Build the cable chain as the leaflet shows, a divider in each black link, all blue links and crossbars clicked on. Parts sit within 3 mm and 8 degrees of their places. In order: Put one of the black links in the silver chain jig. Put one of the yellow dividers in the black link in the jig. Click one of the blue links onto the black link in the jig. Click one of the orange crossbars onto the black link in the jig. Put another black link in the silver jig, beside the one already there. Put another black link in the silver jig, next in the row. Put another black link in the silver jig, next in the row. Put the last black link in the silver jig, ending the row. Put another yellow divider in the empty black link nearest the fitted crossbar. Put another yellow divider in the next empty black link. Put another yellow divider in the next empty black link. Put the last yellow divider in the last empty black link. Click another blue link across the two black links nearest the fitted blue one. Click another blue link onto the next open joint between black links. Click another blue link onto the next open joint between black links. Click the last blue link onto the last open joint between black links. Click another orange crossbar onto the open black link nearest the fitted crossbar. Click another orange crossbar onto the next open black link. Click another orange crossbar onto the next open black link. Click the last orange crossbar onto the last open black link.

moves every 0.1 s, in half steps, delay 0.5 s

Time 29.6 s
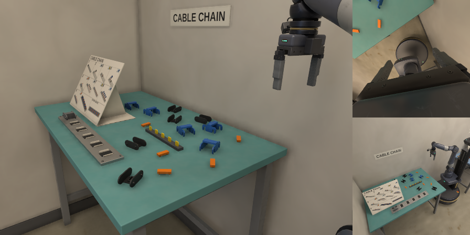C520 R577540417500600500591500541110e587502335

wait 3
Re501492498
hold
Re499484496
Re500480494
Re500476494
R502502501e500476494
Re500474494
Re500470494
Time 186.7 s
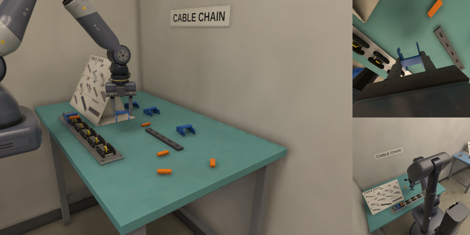C520 R439586492500600499596500527051e407455463

R403500532499476502500
R406506531500478500500
R417512527502480501500
R440522520500484503500
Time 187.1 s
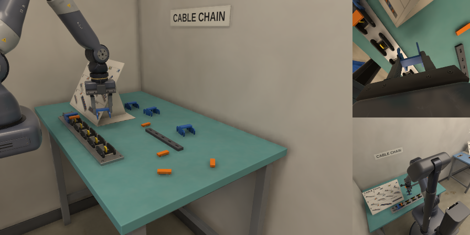C520 R419586498500600500591500542051e395452467

R466526512502490501500
R485524506
R497516500
R500508500
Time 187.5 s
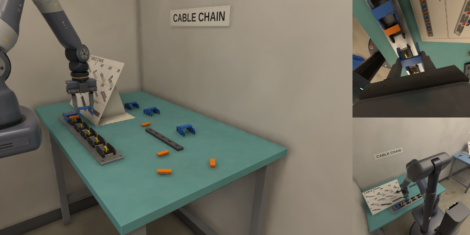C520 R399587505500600500582500557051e385451473

R501504498
hold
hold
hold
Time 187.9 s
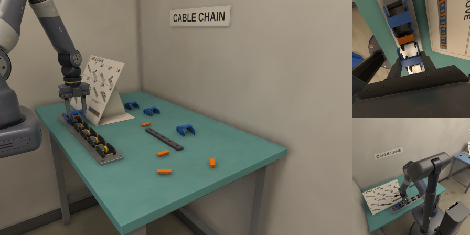C520 R394593506500600500579500561051e384454479

hold
hold
hold
hold
R501500498
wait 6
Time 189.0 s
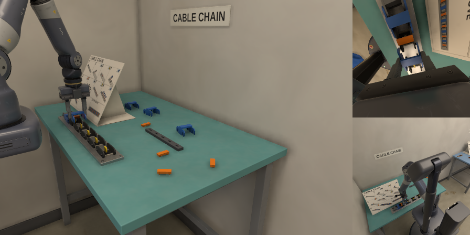C520 R394593506500600500579500561051e384455479

R497498498
R494500498
R496506499
R498512499
R501518498
R501522498
R500524497
R501524498
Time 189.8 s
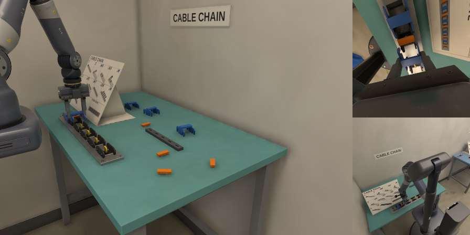C520 R393594506500600500579500561051e384455480

R501520498
R501516498
R500516497
R500522497
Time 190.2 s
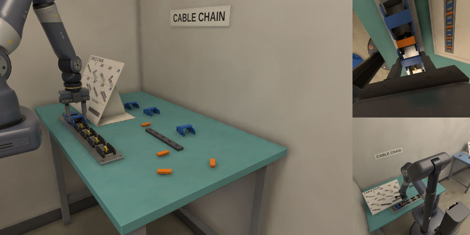C520 R394599506500600500580500561051e386459484

hold
hold
R500512497
R500504497
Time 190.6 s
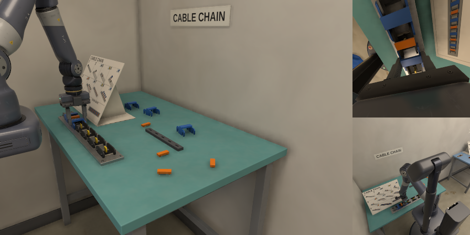C520 R394601506500600500579500561051e387460486

R500498497
R500492497
hold
hold
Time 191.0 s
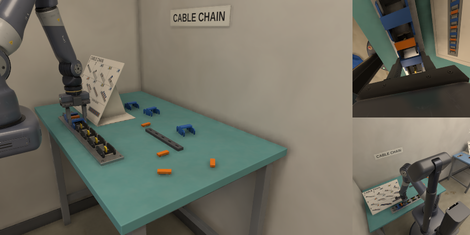C520 R394601506500600500580500561051e387460486

R500494497
R500498497500500500515
hold
hold
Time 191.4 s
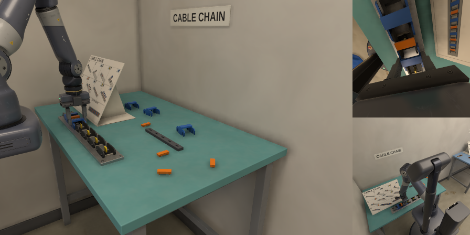C520 R394601506500600500580500561051e386460486

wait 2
R501492498
R501484498
R500474497
R502464497
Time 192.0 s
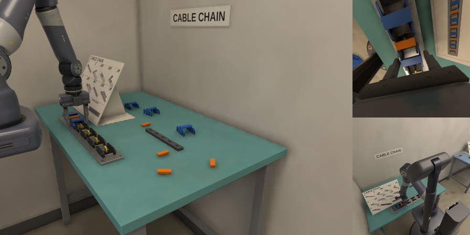C520 R394601506500600500580500561066e386460486

R518456493
R540452487
R569456479500504500500
R591464473500506500500
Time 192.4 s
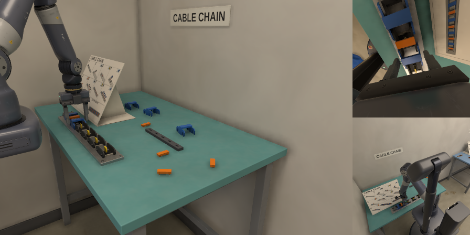C520 R394598506500600500580500561066e385458483

R600474471500504500500
R606482473498504499500
R605488477498506499500
R609492482
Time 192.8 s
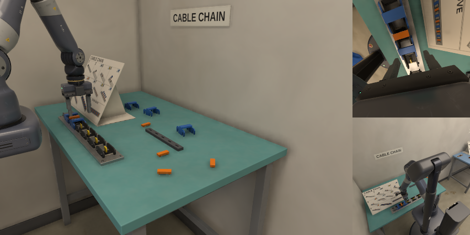C520 R402588504500600500580500560066e387452473

R611498486500504500500
R609504492498506499500
R609506495498506499500
R609506495501504498500
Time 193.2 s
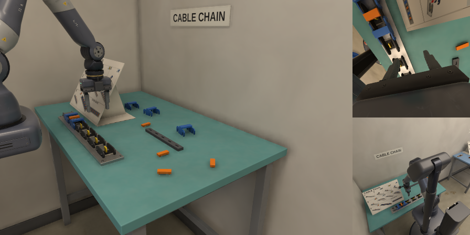C520 R428583498499600500583501556066e397452466

R611508496501504498500
R608508500498506499500
R610510498498506499500
R610510498501506498500
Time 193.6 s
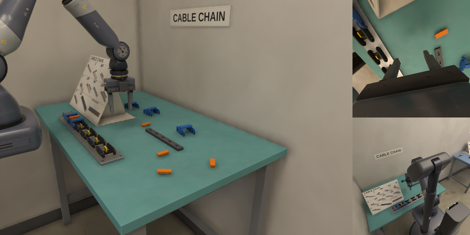C520 R449584497499600500584501554066e410458465

R608510500
R608510500501504498500
R606512500500506497500
R598516499
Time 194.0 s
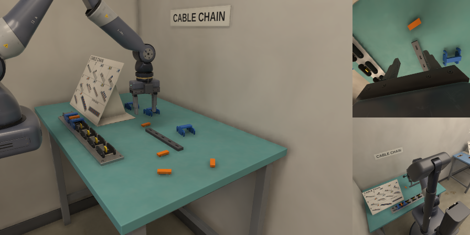C520 R474586497499600499586501550066e423468465

R576524500501504498500
R547528498
R523522500
R504516501
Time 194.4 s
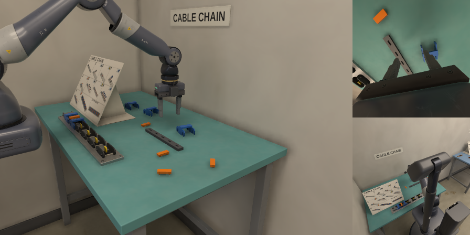C520 R498589497499600500588501547066e435483465

R500508500
R498506499
hold
hold
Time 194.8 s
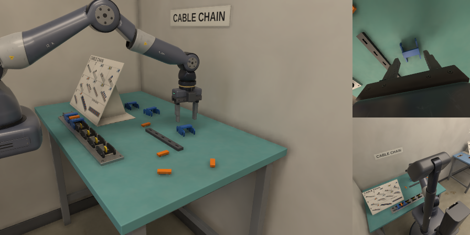C520 R510594497499600500589501545066e442497465

hold
hold
hold
hold
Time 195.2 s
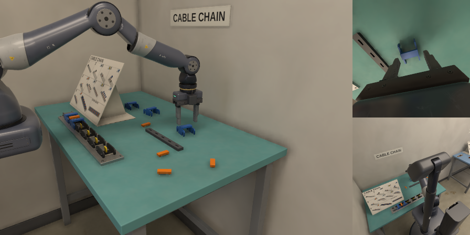C520 R510596497500600500589500545066e442497465

hold
R497498500
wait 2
R498498499
hold
R498500499
R496510499
R490524500
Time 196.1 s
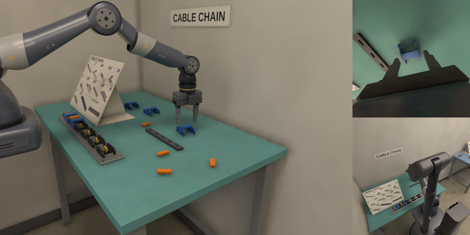C520 R510596498500600500589500545066e442497465

R493532500
R497532500
R500522500
R498510499
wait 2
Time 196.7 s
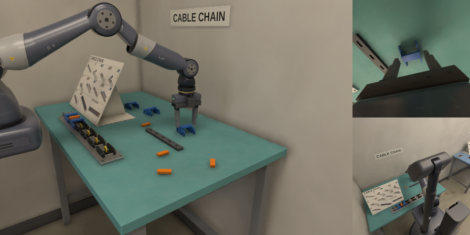C520 R508601498500600500589500545066e443499465

R498498499500500500460
R498498499500500500460
R498498499500500500460
R498498499500500500460
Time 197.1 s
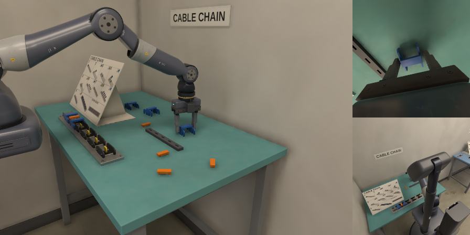C520 R509604498500600500589500545066e443501466

R498498499500500500490
R498498499500500500490
R498492499500500500490
R498482499
R498468499
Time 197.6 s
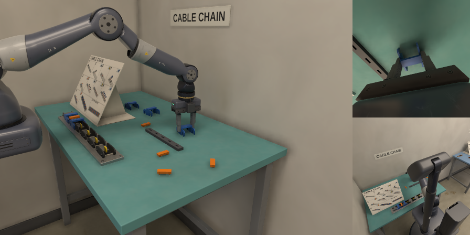C520 R509604498500600500589500545051e443501466

R498454499
R491442498
R474442498500498500500
R448450496500496500500
R418464493500496500500
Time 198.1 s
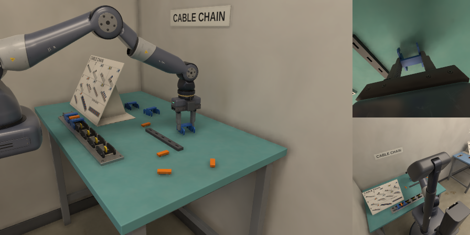C520 R508600498500600500589500545051e442499465

R400480489499496502500
R392492490499494502500
R389498491500494500500
R390498489500494500500
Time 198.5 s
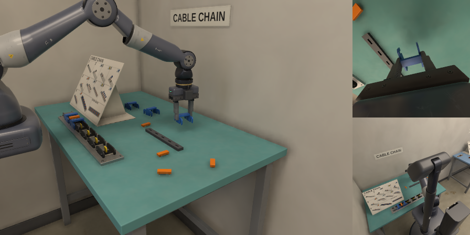C520 R500588497500600500588500547051e437486464

R390498489499494502500
R392498490500496503500
R389498491502496501500
R392498490500494500500
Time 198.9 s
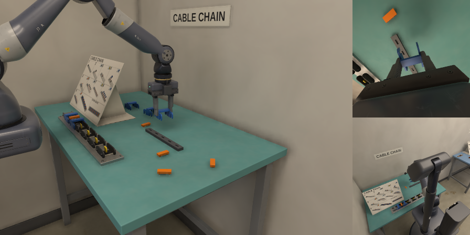C520 R480586495500600500587500550051e425470464

R392500490499494502500
R392500490500494503500
R394498490502494501500
R392498490500494500500
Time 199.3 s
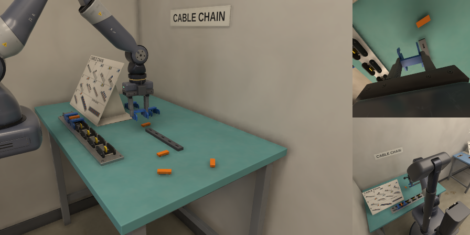C520 R456586493500600500585500553051e414460463

R393502492
R397508490499496502500
R416516491500494503500
R446526494
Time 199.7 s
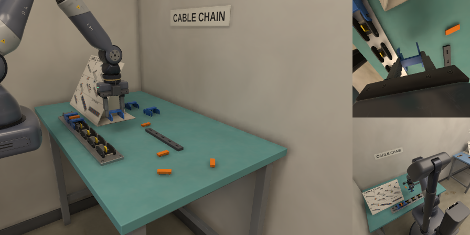C520 R432586491500600500582500557051e402453463

R472528497
R491520498
R498512499
R501506498
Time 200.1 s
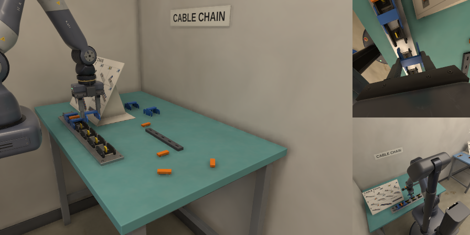C520 R411588489500600500580500560051e393450466

hold
R498500499
R498500499
hold
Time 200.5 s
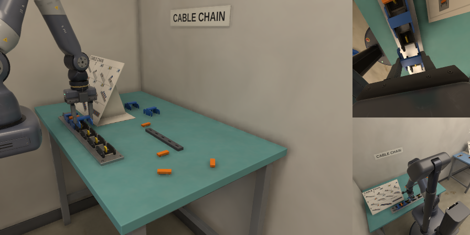C520 R407593489499600500580501560051e394452470

R501500498
hold
hold
hold
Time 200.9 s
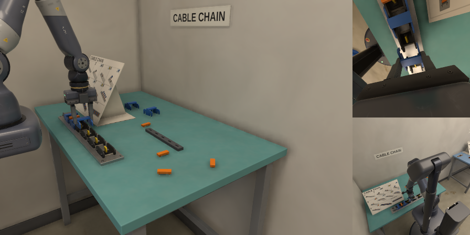C520 R407593489499600500580501560051e394453470

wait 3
R498506499
R498512499501498498500
R501520498
R501524498500500500500
R500524500
R498522499
R500518497
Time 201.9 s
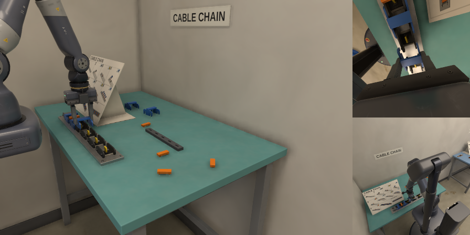C520 R407594489499600500580501561051e395454472

R501516498
R501518498
R500522497
R500522497
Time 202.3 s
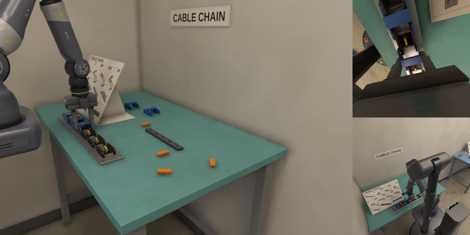C520 R407600489500600500579500561051e399458476

hold
R500512497
R500504497
R500498497
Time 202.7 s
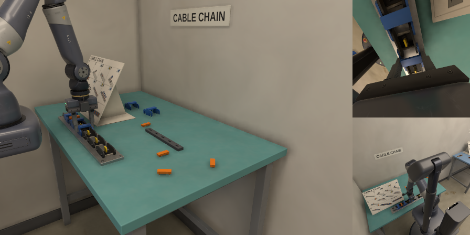C520 R407601489500600500579500561051e400459477

R500494497
R500492497
hold
hold
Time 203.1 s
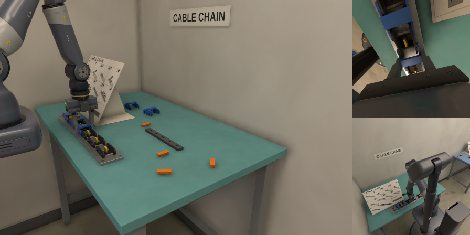C520 R407601489500600500579500561051e399459477

R500494497
R500498497500500500515
hold
hold
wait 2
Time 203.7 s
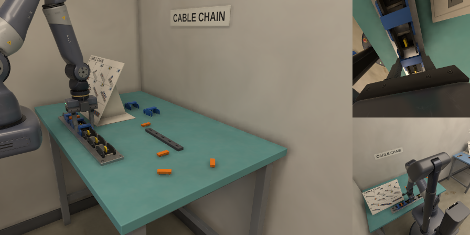C520 R407601489500600500579500561051e399459477

R500492500
R500484500
R500474497
R501464498
R506448505
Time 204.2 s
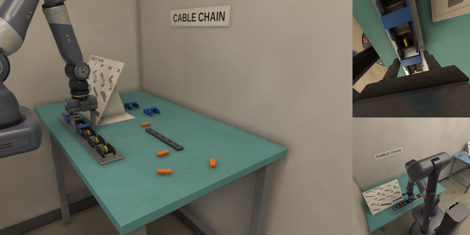C520 R407601489500600500579500561066e399459476

R515434514
R527420523
R539412535
R545410540
